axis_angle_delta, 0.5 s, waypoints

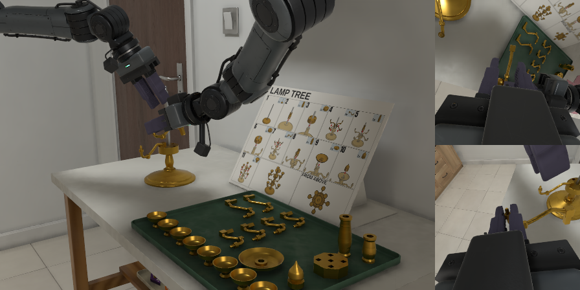R 221 8 213, -11 92 -37, 99 11 -1, 11. L 277 52 264, 38 -31 -87, 10 -92 37, 29. Base. Camera -497 -855 450, 71 66 -25, 67 -74 -2

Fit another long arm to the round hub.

right position: 0.0 0.5 -0.2; rotation: -0.76 -0.64 -0.11 0.2; gripper: 0.0
left position: 0.0 0.0 0.0; rotation: -0.90 -0.12 -0.41 0.1
base: 0.0 0.0 0.0
